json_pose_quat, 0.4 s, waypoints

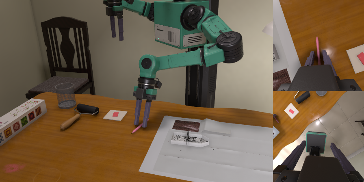R 386 -20 284, 0 0 -100, 0 -100 0, 80. L 459 333 16, 29 17 -94, 50 -87 0, 26. Camera 837 1106 513, -40 -83 -39, -89 45 -5
{"right": {"position": [0.386, -0.020, 0.284], "rotation": [0.001, 1.000, 0.000, -0.001], "gripper": 0.080}, "left": {"position": [0.459, 0.333, 0.016], "rotation": [0.044, -0.951, -0.255, -0.167], "gripper": 0.026}}

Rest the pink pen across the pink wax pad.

{"right": {"position": [0.386, -0.019, 0.284]}, "left": {"position": [0.460, 0.333, 0.016], "gripper": 0.007}}
